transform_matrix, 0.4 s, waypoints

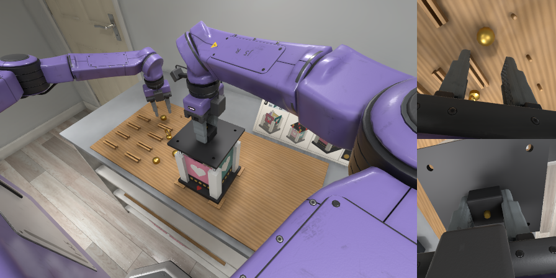R 471 -43 216, -1 0 -100, -100 -1 1, 39. L 602 273 67, 0 0 -100, 79 -61 0, 42. Base. Camera 173 -265 580, 55 41 -73, 55 -83 -5
right matrix: 0.012 -1.000 -0.005 0.471 -1.000 -0.012 0.001 -0.043 -0.001 0.005 -1.000 0.216; gripper: 0.039
left matrix: 0.608 0.794 0.001 0.602 0.794 -0.608 -0.003 0.273 -0.002 0.002 -1.000 0.067; gripper: 0.042
base: 0.000 0.000 0.000

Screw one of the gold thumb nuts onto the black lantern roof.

right matrix: 0.012 -1.000 -0.005 0.471 -1.000 -0.012 0.000 -0.043 0.000 0.005 -1.000 0.216; gripper: 0.029
left matrix: 0.637 0.771 0.008 0.613 0.771 -0.637 -0.001 0.290 0.004 0.007 -1.000 0.058
